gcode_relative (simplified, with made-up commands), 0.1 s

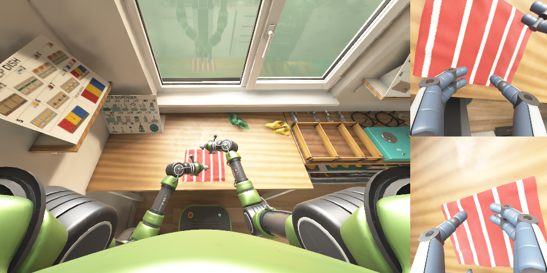R 519 -15 866, 29 22 -93, -18 -94 -28, 40, tips 0 -29 146, 12 28 146, -12 28 146. L 373 26 865, 20 -23 -95, 20 -94 27, 40, tips 0 29 145, 12 -28 147, -12 -28 146. Base. Head 0 58. Camera 101 0 1708, 53 0 -85, 0 -100 0

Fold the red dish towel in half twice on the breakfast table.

T1 G91 G1 X0.6 Y2.4 Z-2.6 A-1.6 B1.5 C1.9 S40.2
T2 G91 G1 X-1.2 Y-2.5 Z-1.7 A1.8 B1.5 C-1.8 S39.8
